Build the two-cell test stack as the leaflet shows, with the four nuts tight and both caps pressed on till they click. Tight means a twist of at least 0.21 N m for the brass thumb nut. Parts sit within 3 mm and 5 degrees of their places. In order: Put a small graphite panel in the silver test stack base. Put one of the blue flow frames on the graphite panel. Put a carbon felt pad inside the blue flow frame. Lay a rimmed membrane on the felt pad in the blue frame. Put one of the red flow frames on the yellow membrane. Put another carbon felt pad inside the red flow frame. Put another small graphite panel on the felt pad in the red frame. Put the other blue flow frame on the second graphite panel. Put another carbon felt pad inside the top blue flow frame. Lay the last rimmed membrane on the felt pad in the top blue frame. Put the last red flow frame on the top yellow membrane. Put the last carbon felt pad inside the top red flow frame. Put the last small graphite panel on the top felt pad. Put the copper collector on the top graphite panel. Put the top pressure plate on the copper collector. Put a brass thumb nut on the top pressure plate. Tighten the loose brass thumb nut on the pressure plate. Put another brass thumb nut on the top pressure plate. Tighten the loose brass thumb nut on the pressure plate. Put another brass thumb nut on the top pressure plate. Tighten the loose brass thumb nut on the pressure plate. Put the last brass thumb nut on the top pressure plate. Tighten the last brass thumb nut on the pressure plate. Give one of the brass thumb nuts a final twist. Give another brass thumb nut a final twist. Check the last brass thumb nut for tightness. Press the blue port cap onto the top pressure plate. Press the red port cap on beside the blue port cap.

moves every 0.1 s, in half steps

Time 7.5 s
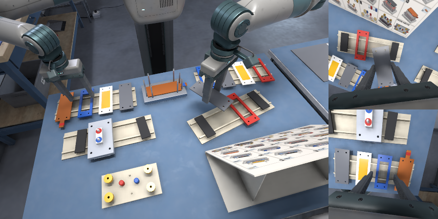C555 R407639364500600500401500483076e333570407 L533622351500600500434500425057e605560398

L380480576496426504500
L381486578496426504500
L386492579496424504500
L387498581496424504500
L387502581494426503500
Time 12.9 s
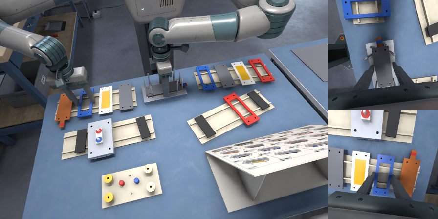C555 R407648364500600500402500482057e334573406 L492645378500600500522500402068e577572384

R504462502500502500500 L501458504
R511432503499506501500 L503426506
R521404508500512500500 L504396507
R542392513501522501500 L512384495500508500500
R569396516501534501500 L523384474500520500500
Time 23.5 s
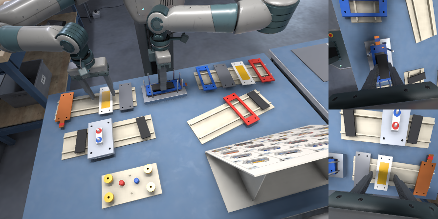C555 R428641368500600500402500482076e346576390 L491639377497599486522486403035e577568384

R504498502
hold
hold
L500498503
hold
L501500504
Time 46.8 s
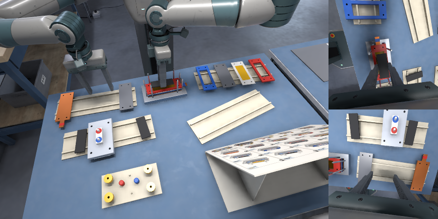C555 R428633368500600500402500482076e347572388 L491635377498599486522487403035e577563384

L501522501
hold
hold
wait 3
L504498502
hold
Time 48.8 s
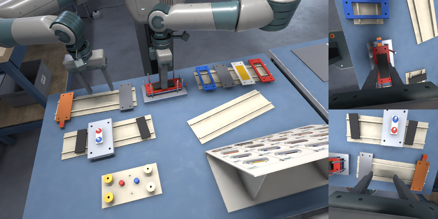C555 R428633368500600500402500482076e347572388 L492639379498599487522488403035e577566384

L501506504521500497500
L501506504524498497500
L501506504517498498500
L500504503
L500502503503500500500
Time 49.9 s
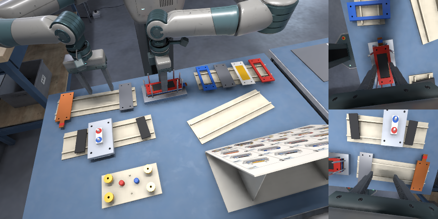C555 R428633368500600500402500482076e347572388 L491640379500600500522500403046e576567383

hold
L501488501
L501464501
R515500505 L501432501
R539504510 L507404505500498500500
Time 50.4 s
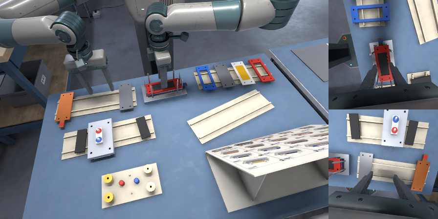C555 R430633368500600500402500482076e347572388 L491633379500600500522500403046e576564383

R569512516 L524396511500486500530
R595520522 L550408520500466500500e548434521
R601528522499500499500 L579438525500446500500
R586534517 L603474534500430500500
R557530513 L614504537500422500500
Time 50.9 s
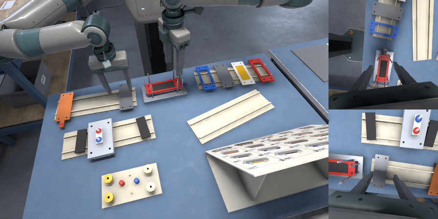C555 R447639371500600500402500482076e362578375 L506619384499600500553500415076e588552388

R529518506 L617520537500420500500
R511506503 L616526536501420499500
L616528536501418499500
L619528536501418499500e608514583
Re501494499 L621526536500418500500
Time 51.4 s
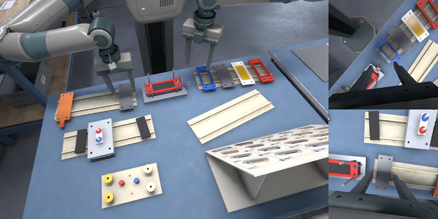C555 R450640372500600500402500482076e365580374 L531625391499600500592500461076e612556403

L620524537500420500500
L617526537500422500500
L602530535501432499500
L578534529501448499500
L549528518501466499500
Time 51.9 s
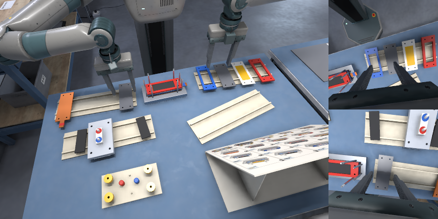C555 R450640372500600500402500482076e365579374 L552631398499600500599501511076e632560425

L524516508
hold
hold
L500498503499500499500
hold
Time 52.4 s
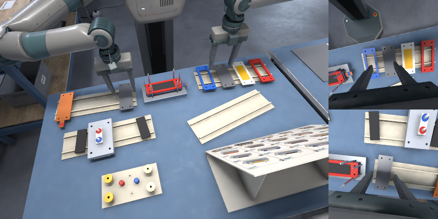C555 R450640372500600500402500482076e365579374 L554633398500600500599500516076e634562428

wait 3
R499500501 L499500501
R497500500 L497500500
hold
R499498501 L499498501
hold
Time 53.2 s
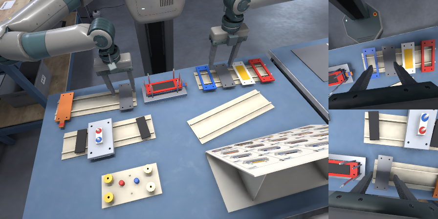C555 R450640372500600500402500482076e365579374 L554633398500600500599500516076e633562428

hold
R501514501
R500530500
R499540501
R500538503
R500526503
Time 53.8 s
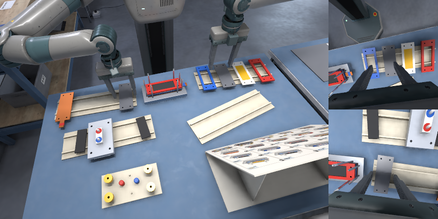C555 R450646372500600500402500482076e365582374 L554633398500600500599500516076e633562428

hold
hold
hold
hold
R500498503500500500471
hold
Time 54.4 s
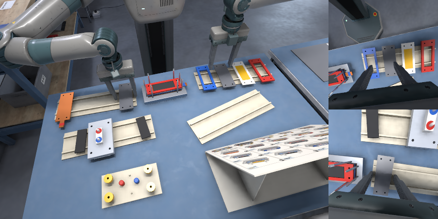C555 R450648372500600500402500482064e365583375 L554633398500600500599500516076e633562428

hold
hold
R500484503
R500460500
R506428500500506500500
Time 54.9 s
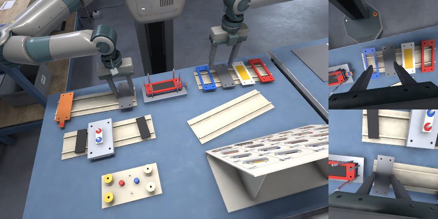C555 R450644372500600500402500482057e365582374 L554633398500600500599500516076e633562428

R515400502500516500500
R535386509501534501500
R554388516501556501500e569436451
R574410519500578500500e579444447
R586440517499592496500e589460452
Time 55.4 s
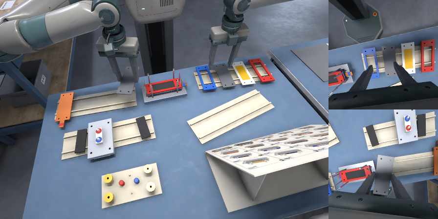C555 R460623374500600500402500519058e375570367 L554633398500600500599500516076e633562428

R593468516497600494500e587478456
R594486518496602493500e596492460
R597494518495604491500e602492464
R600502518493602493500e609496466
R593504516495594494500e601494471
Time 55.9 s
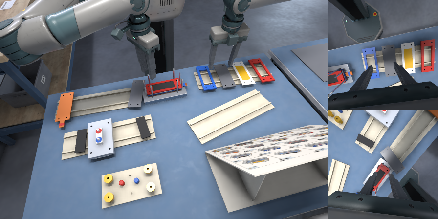C555 R481620377502600495442505581047e396566358 L554633398500600500599500516076e633561428

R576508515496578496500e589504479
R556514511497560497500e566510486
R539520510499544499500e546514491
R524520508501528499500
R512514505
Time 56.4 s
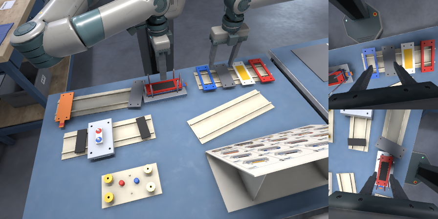C555 R492624379501600493477507597047e412567355 L554633398500600500599500516076e633562428

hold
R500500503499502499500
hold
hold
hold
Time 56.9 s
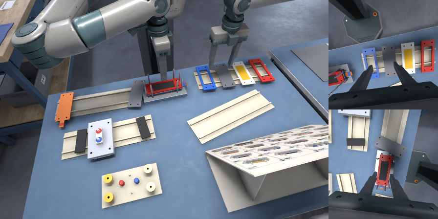C555 R492625379502600493478507597047e412568354 L554633398500600500599500516076e633562428

R476498497500510500540
R452498492500520500540
R429500484500532500540
R416500479500538500540
R420502480500536500535
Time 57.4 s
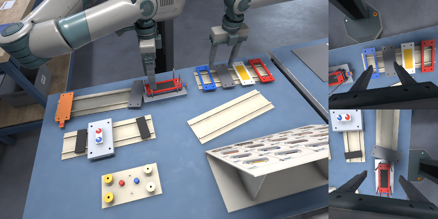C555 R480625376500600493497507600124e402568356 L554633398500600500599500516076e633562428

R433500485500530500500
R458500492500518500500
hold
hold
hold
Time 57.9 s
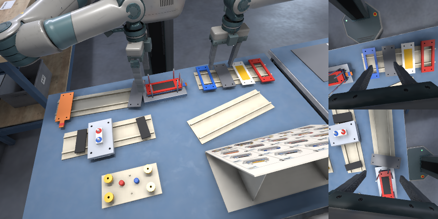C555 R473625374500600493507507599124e392569359 L554633398500600500599500516076e633562428

R500522503
R500546503
R498574504
R499584501
R499580501
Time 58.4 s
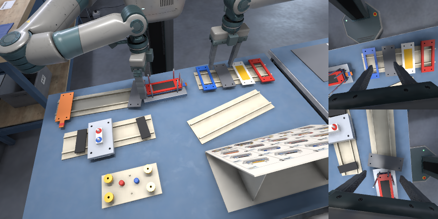C555 R474637374499600493507507600124e392576360 L554633398500600500599500516076e633562428

R499568501
R499556501
R497548503e495526507
R484530503500498500500
R472512501500496500500
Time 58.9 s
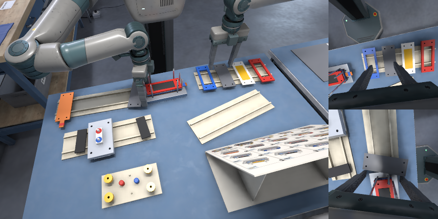C555 R472648374499600493507507600124e390584362 L554633398500600500599500516076e633562428

R462502502500494500500
R459500502500494500500
R457500501500490500500
R457500501500486500500
R459500499500482500500
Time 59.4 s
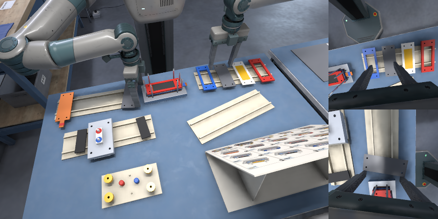C555 R464649374500600493499507600124e381583365 L554633398500600500599500516076e633562428

R460500498500478500500
R460498498500474500500
R463492498500474500500
R477476499500480500500
R493460501500492500460
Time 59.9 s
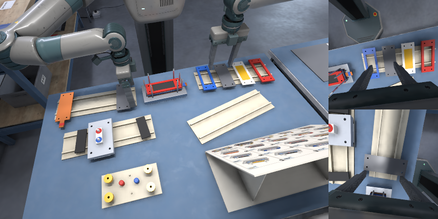C555 R457647373501600493483507598124e372581370 L554633398500600500599500516076e633562428

R500440503500512500460
R497432503500532500464
R489442499500558500500e503464494
R482462498500580500500e499474499
R476476497500596500500
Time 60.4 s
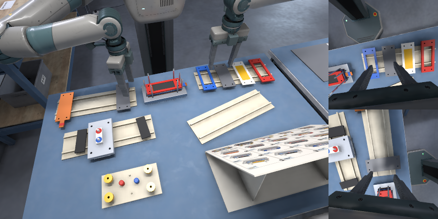C555 R455636373499600493518507598076e371574369 L554633398500600500599500516076e633562428

R473484497500600500500
R473486497500602500500
R473488497501602501500
R473492497501600501500e485496508
R475498499500596500500e487494509
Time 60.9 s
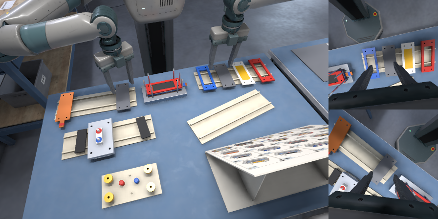C555 R449633372495600497581506559076e369573370 L554633398500600500599500516076e633562428

R477506499499584501500e488500508
R483514499499568501500
R489528499500548500500
R492538500500532500500
R493532501500518500500
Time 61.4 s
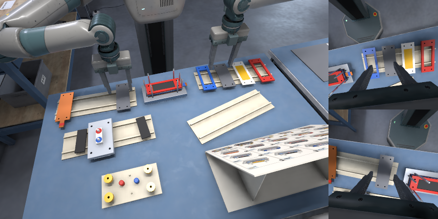C555 R446639371493600499598507520076e366575372 L554633398500600500599500516076e633562428

hold
hold
hold
hold
R503498503502500493500
R504498504502500487500
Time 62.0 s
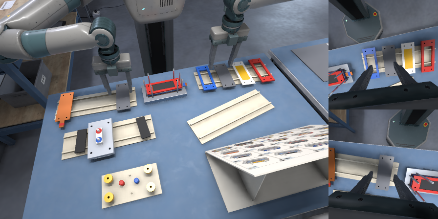C555 R446640371494600499598506518076e365577373 L554633398500600500599500516076e633562428

R503498506502500487500
R501498504
hold
hold
R501516501
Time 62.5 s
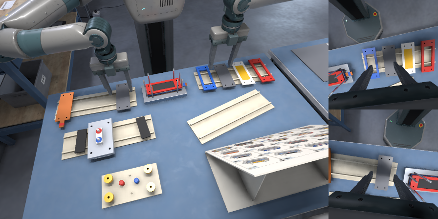C555 R446640372500600500598500518076e362577375 L554633398500600500599500516076e633562428

R500532503499500499500
R500542503
R499538501
R500524500
hold
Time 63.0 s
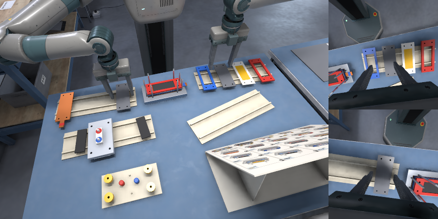C555 R446647372500600500598500518076e362581376 L554633398500600500599500516076e633562428

hold
hold
R500498503500500500471
hold
hold
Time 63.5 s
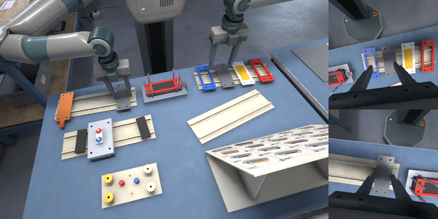C555 R446648372500600500598500518057e362582376 L554633398500600500599500516076e633562428

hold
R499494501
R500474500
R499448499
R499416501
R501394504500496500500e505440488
